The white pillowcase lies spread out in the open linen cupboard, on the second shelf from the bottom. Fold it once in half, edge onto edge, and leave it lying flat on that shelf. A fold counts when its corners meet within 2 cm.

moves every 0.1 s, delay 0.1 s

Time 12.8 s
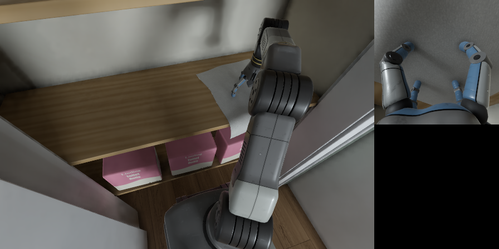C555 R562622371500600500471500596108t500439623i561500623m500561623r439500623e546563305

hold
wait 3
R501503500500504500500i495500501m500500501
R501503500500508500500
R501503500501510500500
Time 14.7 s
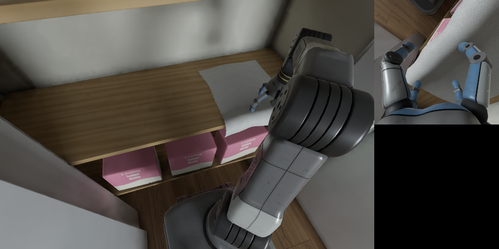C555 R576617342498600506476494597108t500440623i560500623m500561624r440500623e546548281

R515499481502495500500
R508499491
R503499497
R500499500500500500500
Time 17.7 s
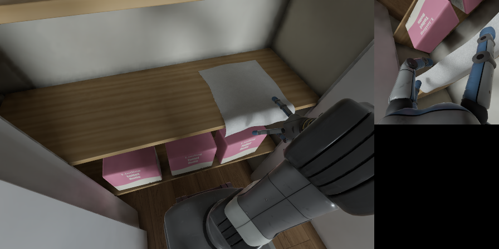C555 R581630333481574564479433571103t500481622i591500613m500597607r440500623e548546268

R499520500516500505500
R499521502517500505500
R497525508517500505500
R495526515516500504500
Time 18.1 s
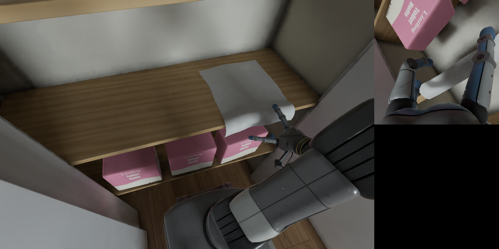C555 R580639335475553581486415551103t500481622i591500613m500597607r440500623e562551273

R493517523513502501500
R491506528508504499500
R491501525504505499500
R493498518502505498500
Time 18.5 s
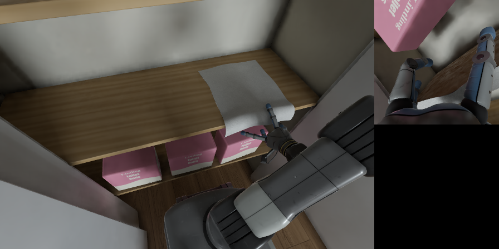C555 R577643346480541589489409539103t500481622i591500613m500598607r440500623e568557282

R497493509
R499488504
R500484499
R501483495500500500500
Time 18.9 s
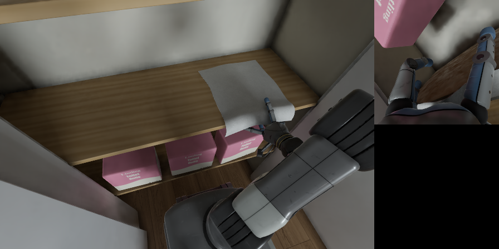C555 R576639348482541590488409539103t500481622i591500613m500598607r440500623e564554280

R503487490
R504492485
R505492486
R504489489
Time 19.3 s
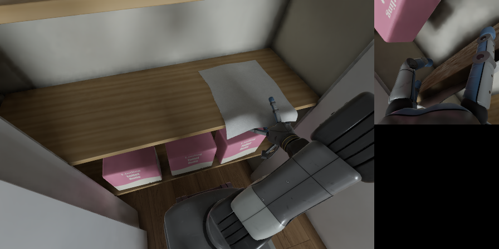C555 R578635343482541590489409539103t500481622i591500613m500598607r440500623e561551276

R502485493499500500500
R501482498
R501481500498500499500
R501481500497500499500
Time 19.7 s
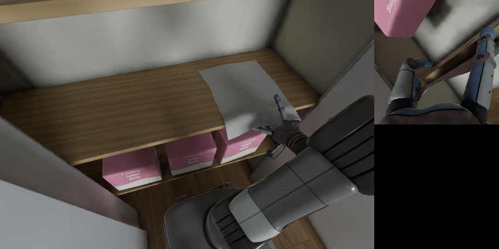C555 R578628342483543589488410541103t500481622i591500613m500598607r440500623e555548271

R500481501496500499500
R499481503496500498500
R499483505495500498500
R499487506494500498500
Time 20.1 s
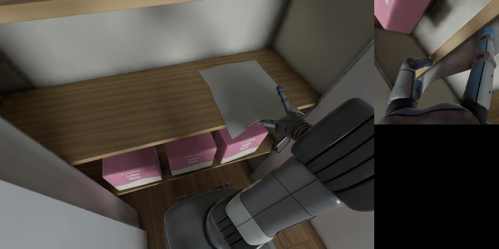C555 R578620343484551585485414549103t500481622i591500613m500598607r440500623e547545267

R499492504496500499500
hold
hold
hold
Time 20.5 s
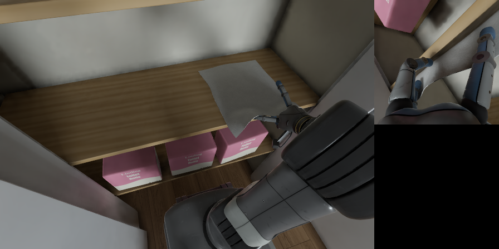C555 R578619344484553584485415551103t500481622i591500613m500598607r440500623e544545266

hold
hold
Rt500502500
Rt500517498m500488509
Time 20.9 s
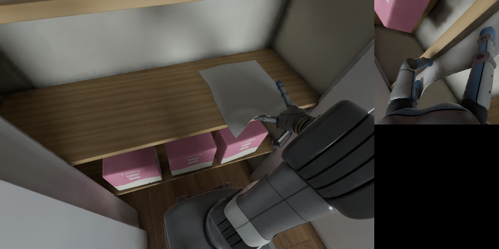C555 R578619344484553584485415551102t500482622i591500613m500597607r440500623e545545266

Rm500482513
Rm500481512
Rm500480510
Rm500479509
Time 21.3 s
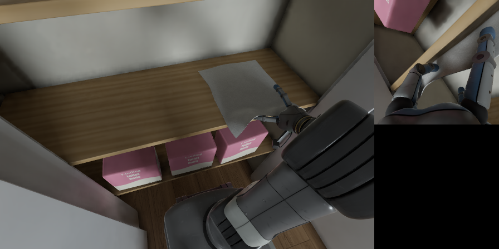C555 R578619344484553584485415551067t500498620i591500613m500578620r440500623e545545266

Rm500479507
Rm500478505
Rm500478503
Rm500478501
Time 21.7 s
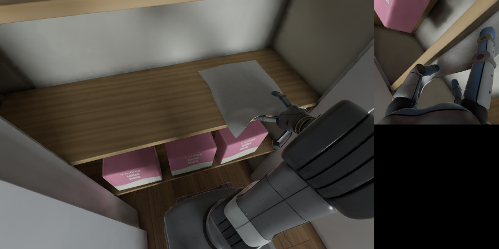C555 R578619344484553584485415551042t500498620i591500613m500553627r440500623e545545266

Rm500478499
Rm500479498
Rm500481497
Rm500483497
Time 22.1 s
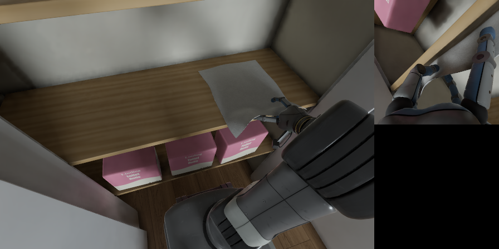C555 R578619344484553584485415551017t500498620i591500613m500529626r440500623e545545266

Rm500484497
Rm500485496
Rm500486496
Rm500486495
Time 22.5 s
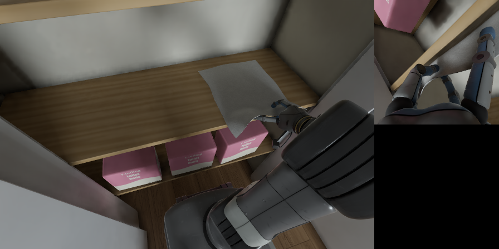C555 R578619344484553584485415551001t500498620i591500613m500512622r440500623e545545266

Rm500487495
R500499500499500500500
R500497503495501499500
R499494506492501497500
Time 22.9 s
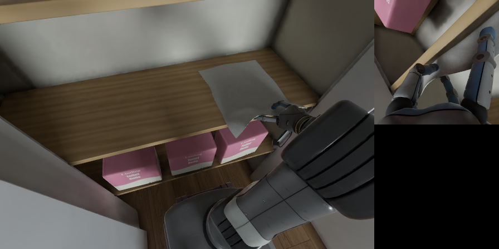C555 R578618344485556582485417554000t500496621i591500613m500510623r440500623e543545266

R497491510489501495500t500502499
R496489514486502494500
R494488519486502494500
R493488524489502494500
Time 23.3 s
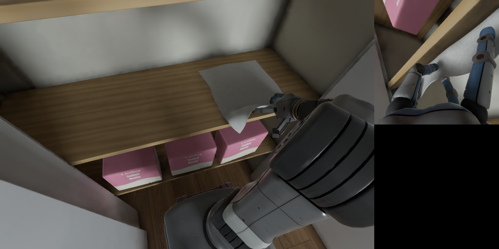C555 R576614351493573568479432571000t500496622i591500613m500509623r440500623e540544265

R493490525492502496500
R493492525494502497500
R494494525
R493495525499500500500
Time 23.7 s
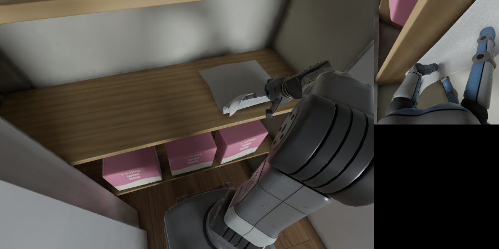C555 R573612362498579562478439576000t500496622i591500613m500509623r440500623e541545271

R493495524499499501500
R493496524499499501500
R493497524499499501500
R493497524499499501500
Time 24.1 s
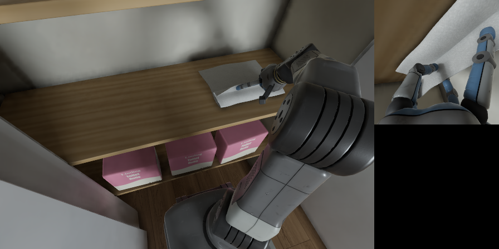C555 R570611372496580560477441577000t500495622i591500613m500509623r440500623e543547279

R494497520
R496497515500500501500
R498498507
hold
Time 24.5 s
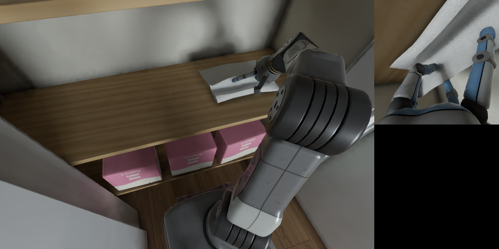C555 R568610378495581559477441578000t500495622i591500613m500509623r440500623e545549284

R500499499
hold
hold
hold
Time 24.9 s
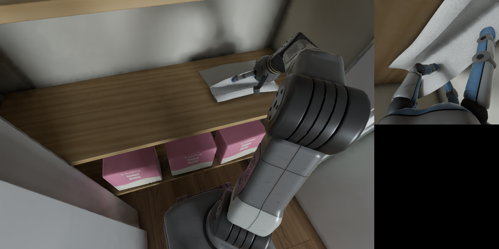C555 R568610378495580559478441578000t500495622i591500613m500509623r440500623e545549284

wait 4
R499497505
R497497511500499501500
R496497516
R495497519
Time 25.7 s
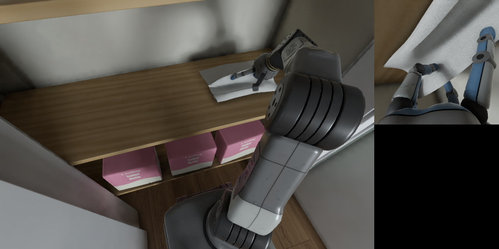C555 R566609383494580559477441578000t500495622i591500613m500509623r440500623e545551287

R494498520
R494499520
R495501518
R495502516500499501500
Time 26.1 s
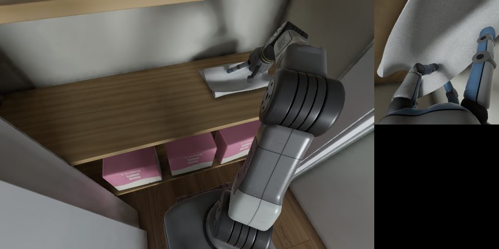C555 R563610393494581559477442578000t500495622i591500613m500509623r440500623e546555294

R497504513
R498507510499500500500
R498508508498500499500
R498509506497500499500
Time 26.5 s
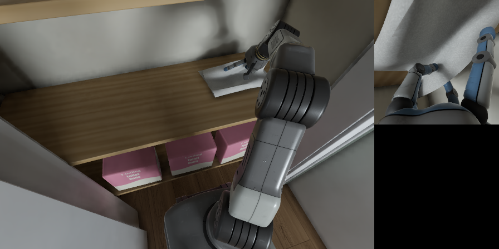C555 R562613397494582557477443579000t500495622i591500613m500509623r440500623e546559300

R498510505495500499500
R498511505494499499500
R499509503491499498500
R500505501489500497500
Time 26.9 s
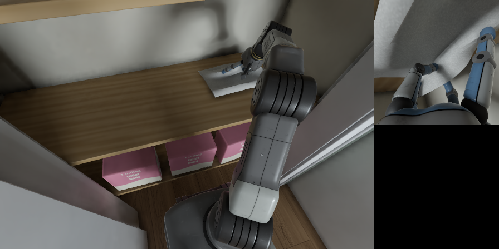C555 R562618399496589546475455585000t500495622i591500613m500509623r440500623e547564306

R500502500489501496500
R500500500490501496500
hold
R500500499
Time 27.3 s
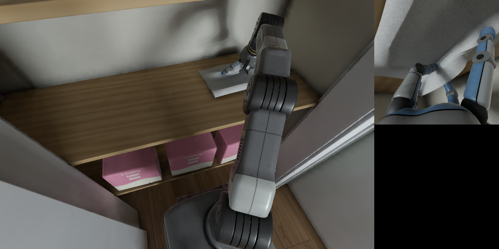C555 R562618399500593536474466590000t500495622i591500613m500509623r440500623e547571312

R500499498500500500500
hold
hold
hold
Rt500492501m500506500
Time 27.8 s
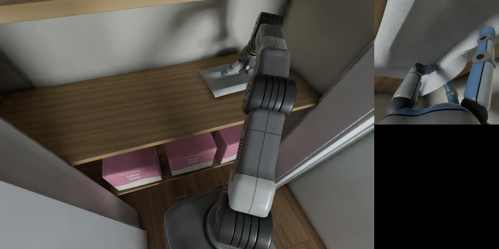C555 R562618399500593536474466590000t500495622i591500613m500509623r440500623e546571312

Rt500488501m500509499
Rm500515503
Rt500494501m500521506
Rm500521505
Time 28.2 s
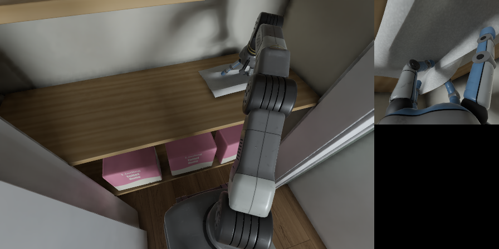C555 R562618399500593536474466590028t500484623i591500613m500525626r440500623e546571312

Rm500521503
Rm500522501
Rm500522500
Rm500522498
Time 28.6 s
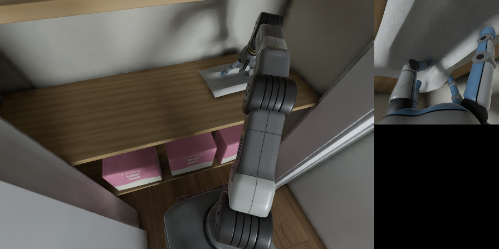C555 R562618399500593536474466590050t500483623i591500613m500547628r440500623e546571312

Rm500522496
Rm500518496
Rm500513496
hold
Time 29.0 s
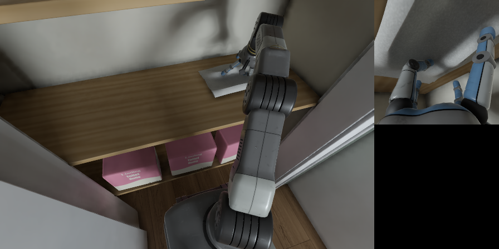C555 R562618399500593536474466590073t500483623i591500613m500569624r440500623e546571312

hold
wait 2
Rt500497500i507500494m500496500r497500502
Ri507500493m500494501r487500497
Rt500497500m500493501r479500493
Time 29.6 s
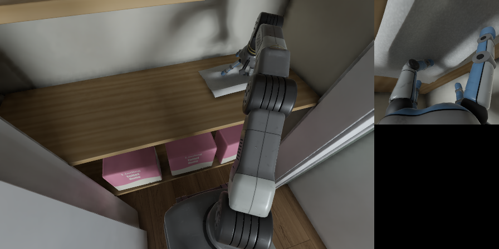C555 R562618399500593536474466590074t500482623i596500609m500569623r436500624e546571312

Ri503500497m500493501r479500492
Ri504500496m500493501r481500491
Rm500493500r486500492
Rm500494500r488500493
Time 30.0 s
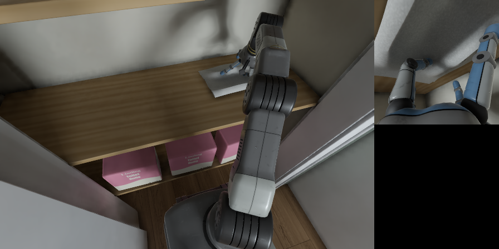C555 R562618399500593536474466590067t500480623i597500608m500561624r413500614e546571312

Rm500494499r491500494
Rm500494499r493500495
Rr495500496
Rr497500497
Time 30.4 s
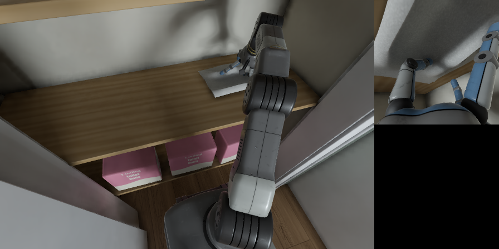C555 R562618399500593536474466590060t500480623i598500607m500554624r404500608e546571312

hold
R499498500499500500500
R494493500498499501500
R489490501496498503500
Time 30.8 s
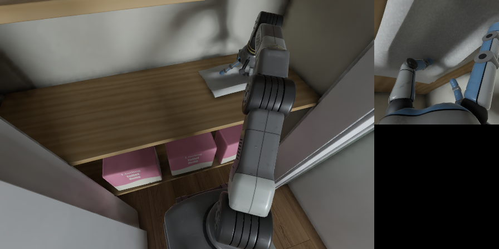C555 R561617399500594534473467591059t500480623i598500607m500553623r404500608e546572314

R486492501496499503500
R485496501497499501500
R491498499498499500500
R497499499
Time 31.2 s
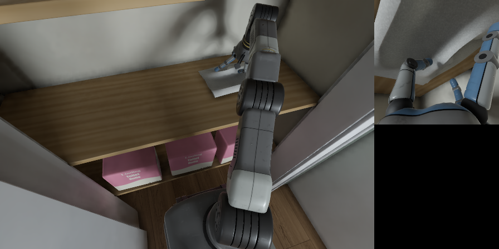C555 R555615399497596529473471592059t500480623i598500607m500553623r404500608e545579318

hold
hold
R501504502
R501509504
